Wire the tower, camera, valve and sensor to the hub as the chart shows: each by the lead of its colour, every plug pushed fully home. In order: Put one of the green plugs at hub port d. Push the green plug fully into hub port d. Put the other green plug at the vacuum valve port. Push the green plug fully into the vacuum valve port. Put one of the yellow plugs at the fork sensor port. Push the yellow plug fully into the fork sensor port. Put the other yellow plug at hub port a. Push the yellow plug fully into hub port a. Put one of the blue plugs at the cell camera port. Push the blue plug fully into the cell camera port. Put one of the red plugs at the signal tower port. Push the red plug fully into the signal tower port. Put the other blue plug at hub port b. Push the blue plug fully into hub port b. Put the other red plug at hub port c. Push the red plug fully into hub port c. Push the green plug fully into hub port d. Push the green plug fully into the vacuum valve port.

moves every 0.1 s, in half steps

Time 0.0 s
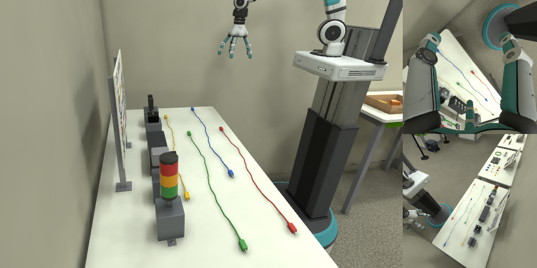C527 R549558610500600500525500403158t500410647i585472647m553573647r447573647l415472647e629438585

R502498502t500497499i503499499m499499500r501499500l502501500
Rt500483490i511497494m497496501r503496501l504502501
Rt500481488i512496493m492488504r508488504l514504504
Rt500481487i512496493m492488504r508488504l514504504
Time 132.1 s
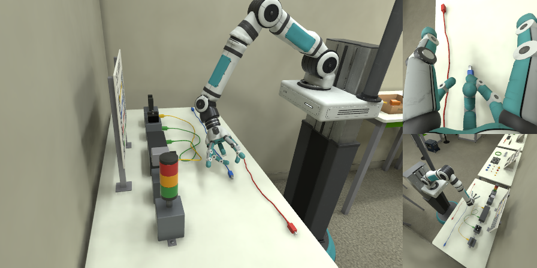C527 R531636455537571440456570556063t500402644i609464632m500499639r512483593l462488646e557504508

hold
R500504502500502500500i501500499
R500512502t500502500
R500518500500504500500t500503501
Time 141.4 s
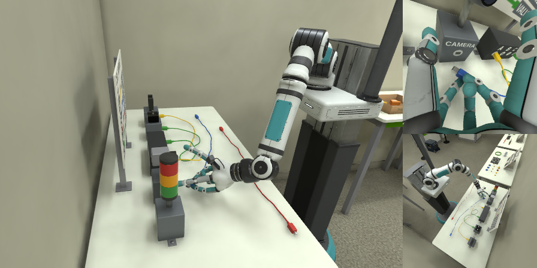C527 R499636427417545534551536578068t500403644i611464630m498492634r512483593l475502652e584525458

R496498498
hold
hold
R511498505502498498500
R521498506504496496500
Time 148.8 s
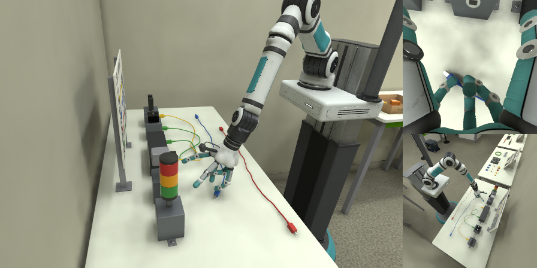C527 R515641433461592492550528582085t500375622i611464630m496496637r512483593l465489647e579498478

R502504502
R502504502
Rl497501501
Rl494502501
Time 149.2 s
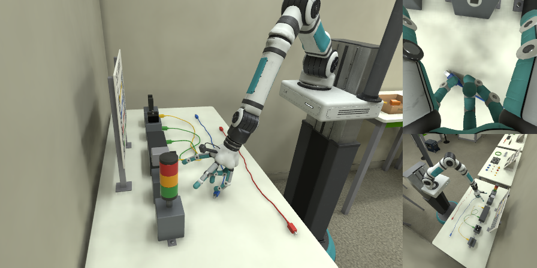C527 R515641432462592492550528582085t500375622i611464630m496496637r512483593l468488646e579499478

R500502504l491502502
Rl489502502
Rl489502502
Rl490503502
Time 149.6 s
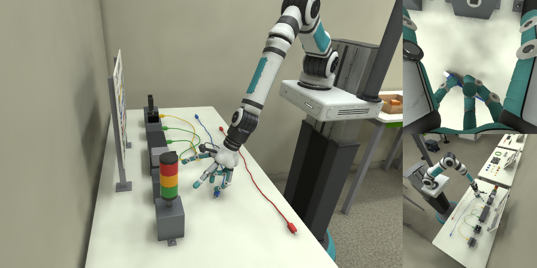C527 R514641432462592491550529582085t500375622i611464630m496496637r512483593l465489646e579498478

R498502504l491503502
R497502506l493504502
R495502507l495503502
R493502509l498502502
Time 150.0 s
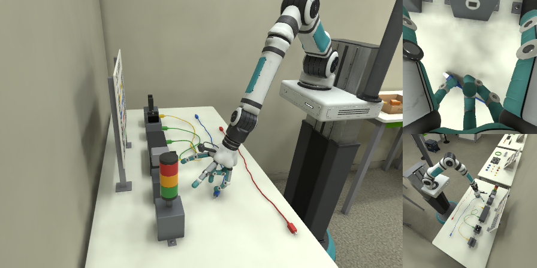C527 R513641433462592491550529581085t500375622i611464630m496496637r512483593l464490646e578498479

R493502509l501501502
R495502509l502500502
R497502506l501499502
R495500507l500497501
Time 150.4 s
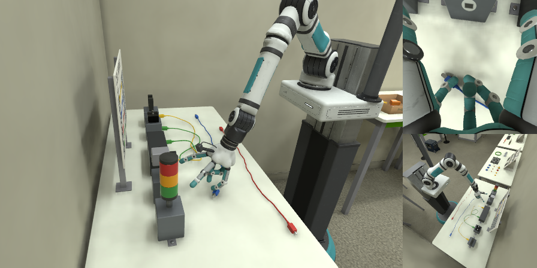C527 R512641434462592492550528582085t500375622i611464630m496496637r512483593l467489648e577499479

R493498507l497497500
R493498505l497498499
R493498505l498500499
R493498507l500501499
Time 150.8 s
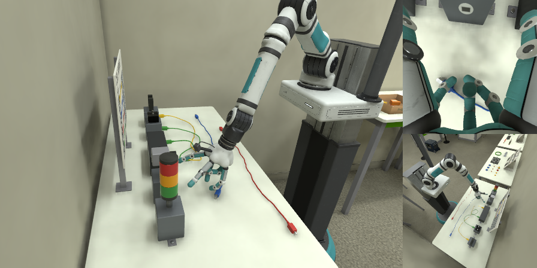C527 R510641435462592492550528582085t500375622i611464630m496496637r512483593l465487647e576499479

R495498507
R494498505
R494498505
R497498506
